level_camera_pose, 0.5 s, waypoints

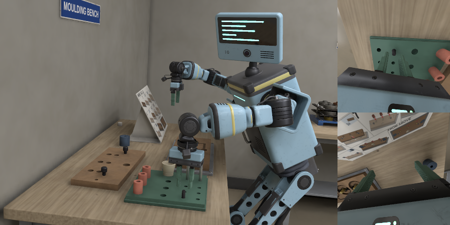R 60 348 2102, 1 100 0, 25 0 97, 110. L 81 468 1135, 0 100 0, -95 0 30, 28. Base. Camera 519, 1 19 98, 100 -6 0
R515587775501600500525500597110 L520617534500600500405500530028 B500500500

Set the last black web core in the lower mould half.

L520623534500600500405500530028
